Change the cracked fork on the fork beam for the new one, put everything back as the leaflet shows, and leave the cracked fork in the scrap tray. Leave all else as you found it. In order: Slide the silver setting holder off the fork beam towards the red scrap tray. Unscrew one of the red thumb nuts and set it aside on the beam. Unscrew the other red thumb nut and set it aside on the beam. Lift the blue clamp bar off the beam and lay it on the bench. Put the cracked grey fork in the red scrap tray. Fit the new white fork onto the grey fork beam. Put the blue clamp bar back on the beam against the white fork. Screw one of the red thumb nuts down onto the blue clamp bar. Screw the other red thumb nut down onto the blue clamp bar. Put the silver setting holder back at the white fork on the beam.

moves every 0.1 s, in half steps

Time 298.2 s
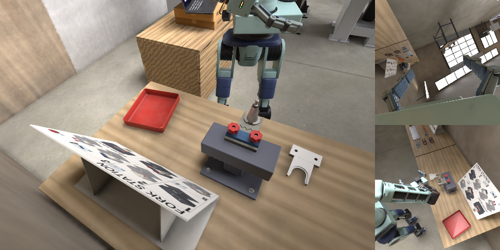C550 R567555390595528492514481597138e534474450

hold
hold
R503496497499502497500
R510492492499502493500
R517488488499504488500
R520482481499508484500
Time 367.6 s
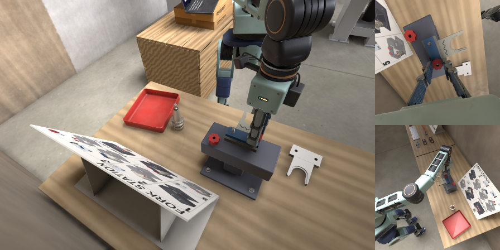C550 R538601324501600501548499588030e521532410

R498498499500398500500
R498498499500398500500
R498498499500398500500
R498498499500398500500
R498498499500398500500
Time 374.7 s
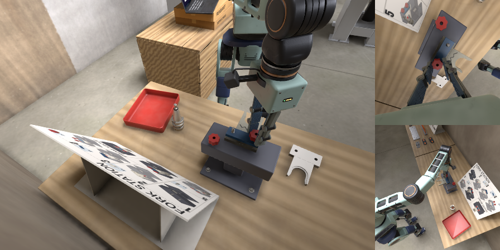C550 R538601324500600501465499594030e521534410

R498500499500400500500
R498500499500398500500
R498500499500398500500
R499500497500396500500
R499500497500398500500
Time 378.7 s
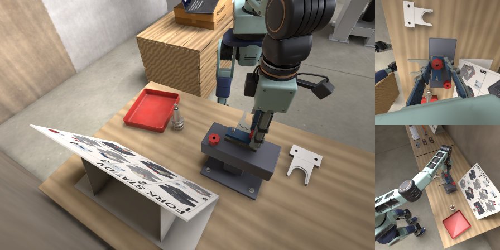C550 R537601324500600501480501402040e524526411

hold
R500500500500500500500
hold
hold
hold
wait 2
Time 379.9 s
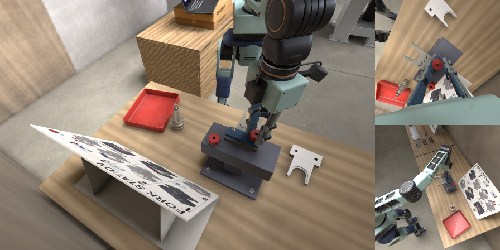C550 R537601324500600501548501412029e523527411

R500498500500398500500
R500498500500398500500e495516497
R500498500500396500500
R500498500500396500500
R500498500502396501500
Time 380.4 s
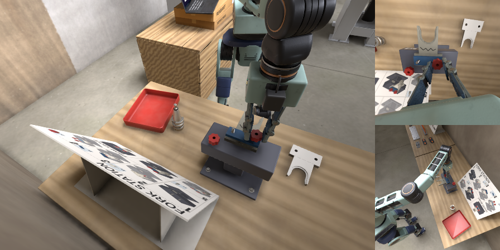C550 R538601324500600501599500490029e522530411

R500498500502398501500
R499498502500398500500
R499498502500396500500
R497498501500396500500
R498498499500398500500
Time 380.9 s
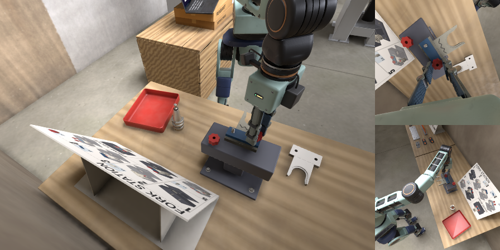C550 R538601324501600501565499576029e521531410

R498498499500396500500
R498498499500398500500e497512501
R498498499500398500500
R498498499500398500500
R498498499500398500500
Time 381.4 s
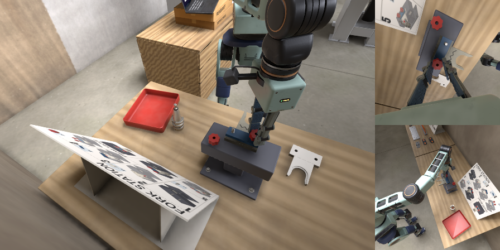C550 R538601324501600501484499599029e521534410

R498498499500396500500
R498498499499398502500
R498498499499398502500
R499498497500396500500
R499498497500398500500
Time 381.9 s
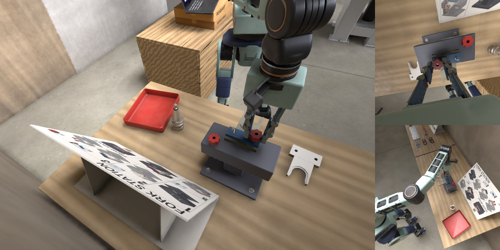C550 R538601324500600501410500543029e521534410

R499498497499404502510e499512497
R499498497500438500500
hold
hold
R502502501499508502500
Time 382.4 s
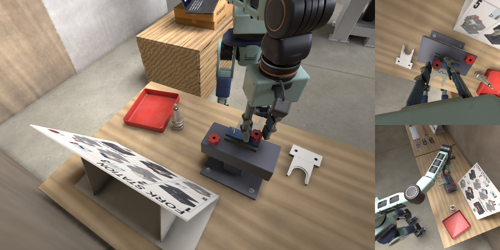C550 R537600324501600501401501489039e521536410

R500500500499544502500
R500500500500582500500
R500500500500600500500
R500500500500602500500
R500500500498602499500
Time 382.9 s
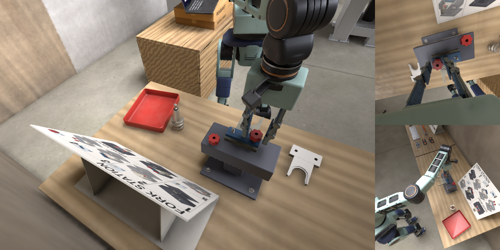C550 R538601324500600501417499555039e521535410

R500500500498604499500
R500500500500604500500
R500500500500604500500
R500500500500604500500
R500498500498604499500e497502501
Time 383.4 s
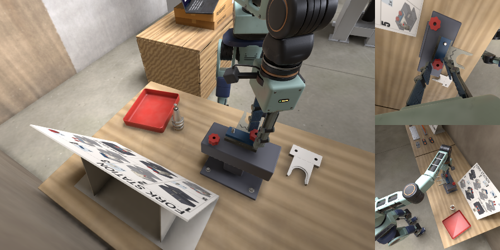C550 R538601324500600501499499600039e521532410

R500500500498604499500
R499502502500604500500
R500500500500604500500
R501500498500604500500
R500500500500604500500
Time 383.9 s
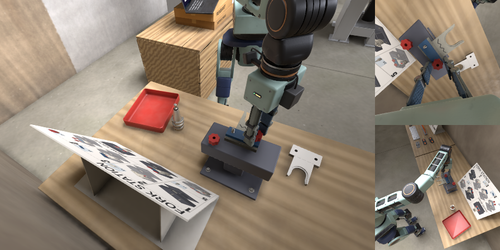C550 R538601324500600501583499556039e522532410

R500500500500604500500
R502500501498604499500
R500500500500604500500
R499500502500602500500
R500498500500602500500
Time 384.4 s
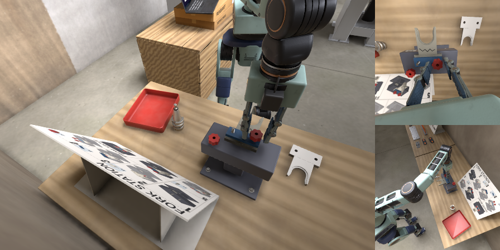C550 R538601324500600501593500463039e522529410

R500498500500604500500e502496501
R498500499500604500500
R500502500500604500500
R500500500500604500500
R502500501500604500500
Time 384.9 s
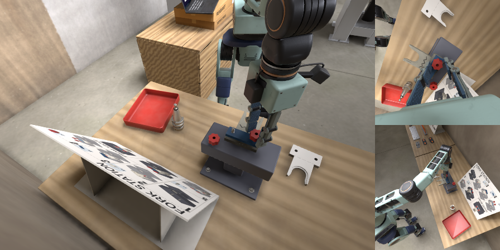C550 R538601324500600501531501405039e523527410

R500500500500598500500
R500500500500560500500
R500500500500522500500
R500500500
R500500500500498500481
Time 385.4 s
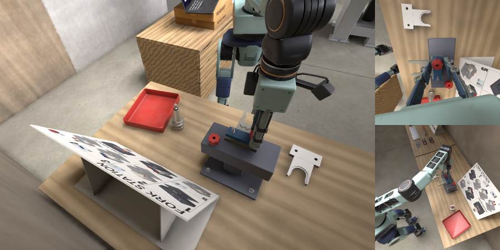C550 R538601324500600501475501403039e524525411

hold
hold
hold
hold
hold
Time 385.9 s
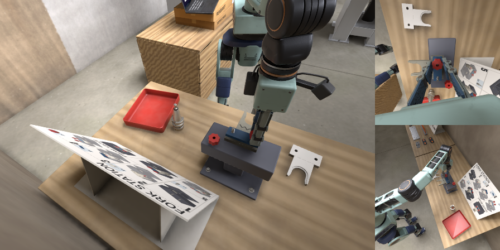C550 R538601324500600501476501403030e524525411

hold
hold
R500500500500458500500
R500500500500414500500e494514499
R500500500500398500500
R500500500500396500500
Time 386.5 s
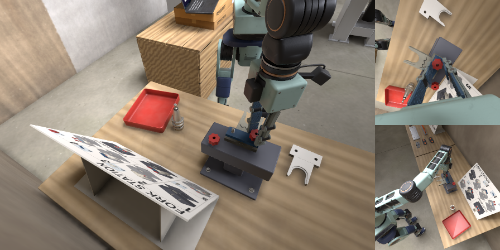C550 R538601324500600501535501406030e523527410

R500500500500396500500
R500500500500396500500
R500500500500396500500
R500500500500396500500
R500500500500396500500
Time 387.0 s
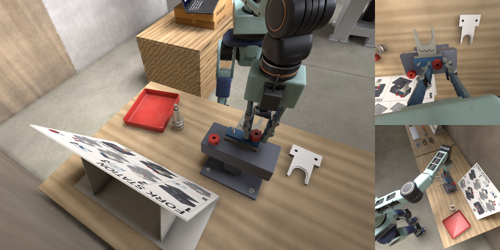C550 R538601324500600501597500477030e522529410

R500500500500396500500
R500500500500396500500e496512498
R500498500500396500500
R500498500500398500500
R500500500500398500500
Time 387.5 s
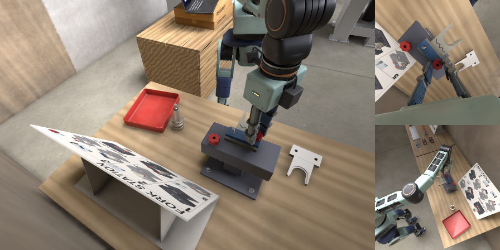C550 R538601324501600501574499567030e521531410

R498498499500396500500
R498498499500396500500
R498498499499396502500
R498498499499396502500
R498498499500396500500e498510499
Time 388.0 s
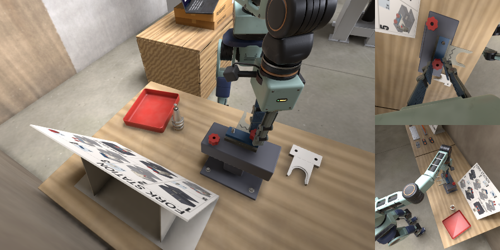C550 R538601324500600501486499599030e521532410

R498498499500396500500
R498498499500396500500
R498498499500396500500
R498498499500396500500
R498498499500396500500
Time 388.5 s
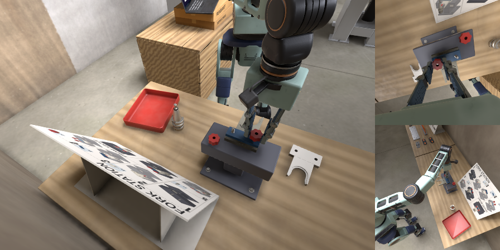C550 R538601324501600501415500552030e521534410

R498498499500396500500
R500500500500402500510e498510499
R500502500499438502500
hold
R501498498
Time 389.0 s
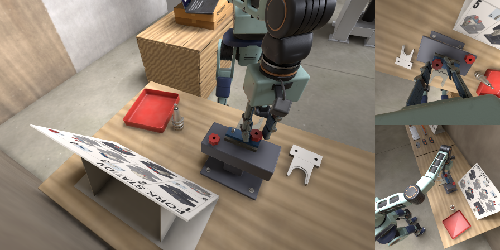C550 R537601324500600501401500489040e520536410

R501498498500504500500
R500500500500518500500
R500500500500530500500
R500500500500522500500
hold
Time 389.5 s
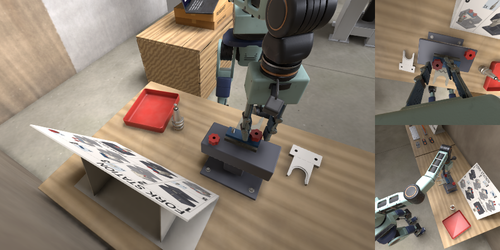C550 R537600324500600501400500504040e521535410

hold
R500500500500500500481
hold
hold
hold
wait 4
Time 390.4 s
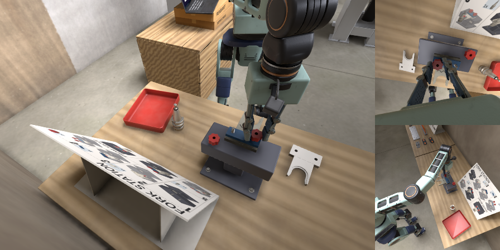C550 R538600324500600501400500504030e521535410

hold
hold
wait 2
R499498502500484500500
R500494500500470500500
R500494500500478500500
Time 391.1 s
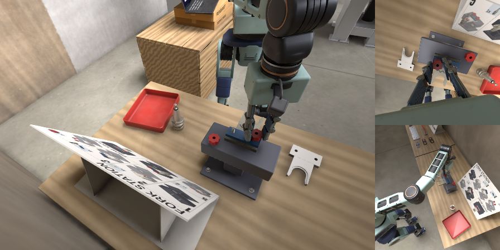C550 R538600324500600501400500493030e521535410

hold
hold
hold
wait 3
R500486500
R500472500
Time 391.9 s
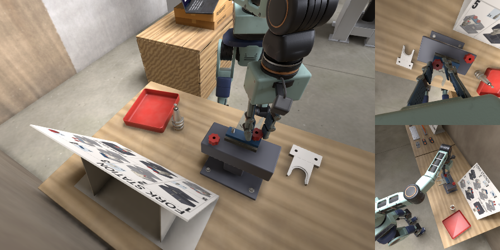C550 R538599324500600501400500490030e521534410

R501472494500510500500
R503482484500520500500
R505496476500528500500
R506508472500534500500
R506516472499536502500
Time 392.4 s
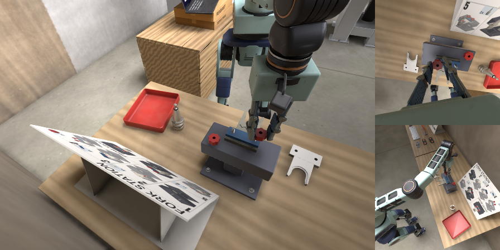C550 R538595319501600501400501510030e528533406

R507518470499536502500
R505518469499536502500
R505520469499536502500
R506528472499532502500
R504536478499526502500
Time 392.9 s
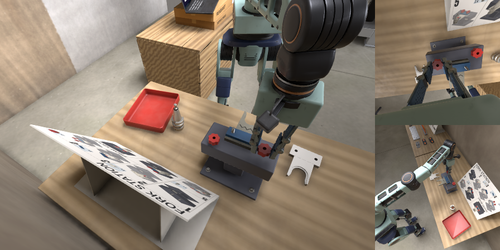C550 R540601312500600502409500542030e545538398

R501538487499516502500
R500530496
R498516499
hold
hold
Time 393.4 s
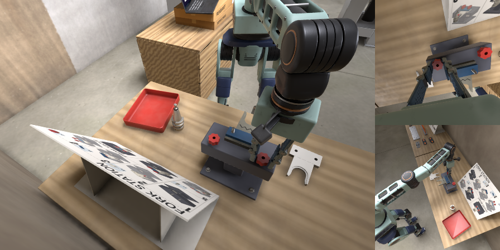C550 R540607310499600501412499548030e549542397

R501502498501500498515
Re500502500
Re485500504
Re476498504
Re476498504
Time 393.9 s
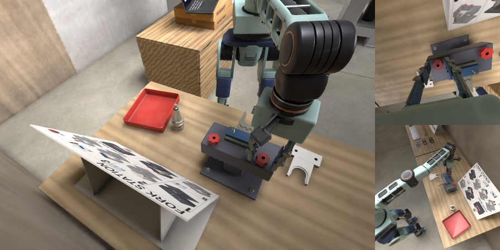C550 R540608310500600502412500548045e552542396

R500500500e477498507
Re477498507
Re491498505
Re499500502
Re499502502
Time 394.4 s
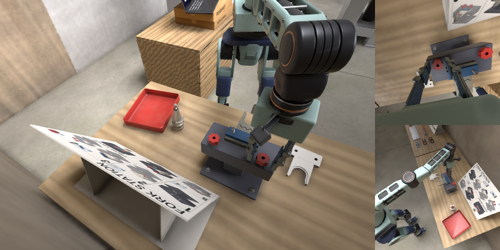C550 R540608310500600502412499548045e549542397

Re499502502
hold
hold
R500480500
R498464499497500501540
R496464500494500504540
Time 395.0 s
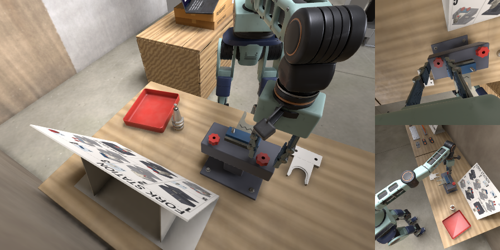C550 R540603310499600500412499548048e548540397

R491478511490500507540
R494484517489500506540
R494484517487500505540
R491488520481498509500
R487496527474498512500
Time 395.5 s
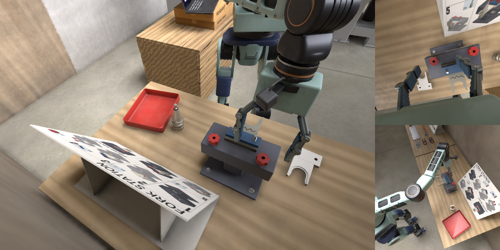C550 R538599314491598485412499548105e523538408

R483500532469500514500
R485502533468500516500
R487504534471498515500
R487504534471498515500e442504559
R486504531471500515500e452510553
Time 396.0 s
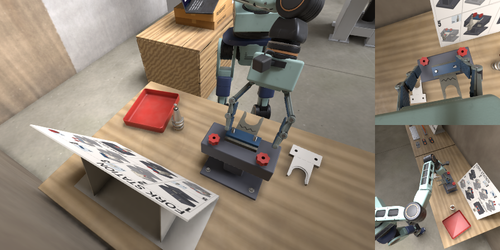C550 R533599323476587457412499548105e502537425

R488504530471500515500
R491504524477498512500
R493500519482498510500
R495500511491500505500
R498500504
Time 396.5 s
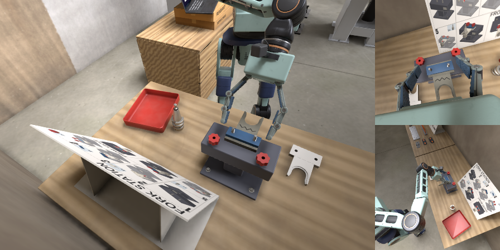C550 R531599328469576443412500548105e495538434

hold
R500502500500500500500
hold
R500500500
hold
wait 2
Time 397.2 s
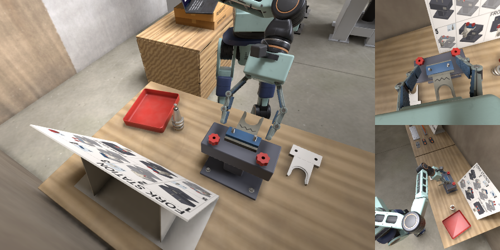C550 R531600328469576443412500548105e495538435

R500512500
R498524499
R499530497500502500500
R499526497
R501516498e502512496
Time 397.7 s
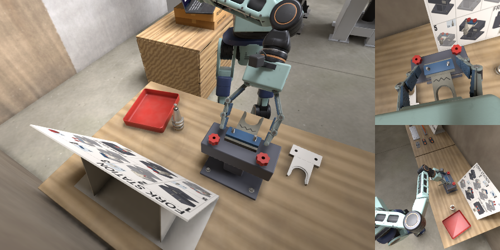C550 R531605328468576443413500549105e495540434

Re501508498
R500500500
R500500500500500500473
hold
hold
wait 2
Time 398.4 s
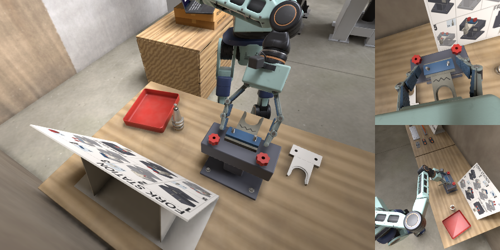C550 R531606328468576443413500549105e495541434

hold
hold
hold
hold
hold
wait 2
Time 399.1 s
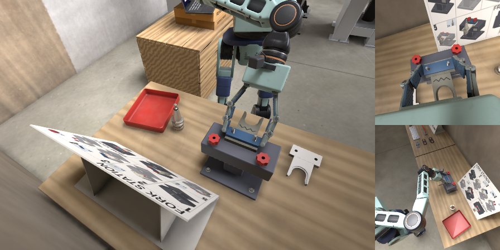C550 R531606328468576443413500549089e495541434

R500482500
R500462500e497482505
R499444502e500472504
R495438506e498468510
R486446526500502500500e488470525
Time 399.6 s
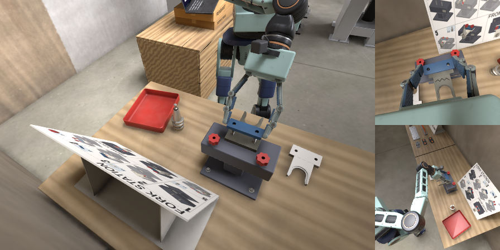C550 R531597328469576443413500548089e495536435

R471462548500504500500e475480546
R459490571499506502500e465492563
R450518585500506500500e460502576
R448532589500506500500e462510584
R449540587502508501500e464516583
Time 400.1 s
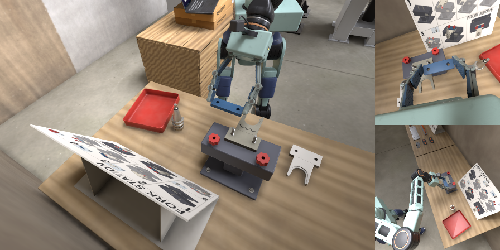C550 R520594347466576444415500552089e486535453

R459560576503510499500e475526563
R471578557503508499500e486538540
R487596534502508501500e492554512
R502600510500508500500e501560483
R512608497500508500500
